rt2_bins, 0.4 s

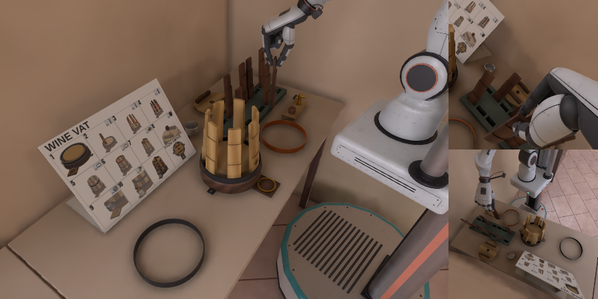R 532 31 1030, -2 -1 -100, 87 49 -2, 0, tips 21 52 176, 23 78 178, 9 64 89, -14 60 80, -31 60 72. Camera -69 865 1533, 53 -51 -68, -69 -72 0

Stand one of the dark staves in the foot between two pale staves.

0 118 153 131 130 127 175 255 128 128 128 128 128 128 128 128 128 128 128 128 128 128 128
